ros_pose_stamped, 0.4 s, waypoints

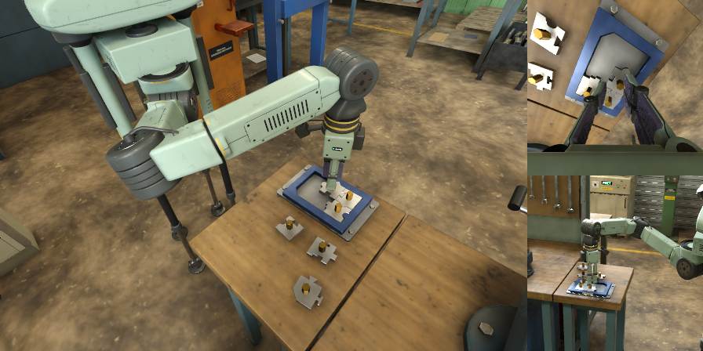R 662 173 70, 0 0 -100, -62 78 0, 28. Base. Camera 924 -182 523, -58 38 -72, 60 80 -7
pose: {position: {x: 0.6620, y: 0.1730, z: 0.0698}, orientation: {x: -0.330, y: 0.944, z: 0.000, w: 0.001}}
gripper: {position: 0.0283}
base: {forward: 0.0000, left: 0.0000, turn_left: 0.000}

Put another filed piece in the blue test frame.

pose: {position: {x: 0.6672, y: 0.1163, z: 0.0737}, orientation: {x: -0.314, y: 0.949, z: 0.001, w: 0.001}}
gripper: {position: 0.0333}
base: {forward: 0.0001, left: 0.0000, turn_left: 0.000}
